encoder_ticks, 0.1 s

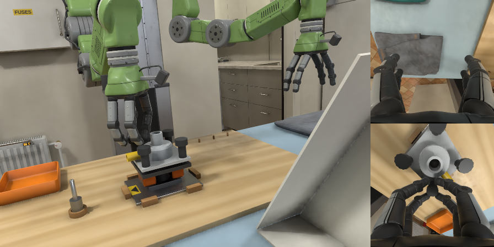R joints -3 12 25 81 104 165 147, 534 -174 116, 0 0 -100, 77 -64 0, 10, tips 19 -13 146, 18 13 146, -18 13 147, -18 -13 147. L joints 25 -10 76 44 123 144 -172, 478 386 153, 0 0 -100, 0 -100 0, 126, tips 18 74 147, 18 -74 147, -18 -74 147, -18 74 147. Torso joints 795. Base. Camera 1091 -290 280, -89 38 -25, 41 91 -9
2015,2189,2334,2967,3236,3930,3724,10,19,-13,146,18,13,146,-18,13,147,-18,-13,147,2337,1937,2916,2550,3452,3681,90,126,18,74,147,18,-74,147,-18,-74,147,-18,74,147,795,0,0,2048

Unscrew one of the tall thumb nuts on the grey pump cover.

2016,2186,2340,2962,3239,3927,3727,10,19,-13,147,18,12,147,-18,13,147,-18,-14,147,2337,1938,2916,2550,3452,3681,91,126,18,74,147,18,-74,147,-18,-74,147,-18,74,147,795,0,0,2048
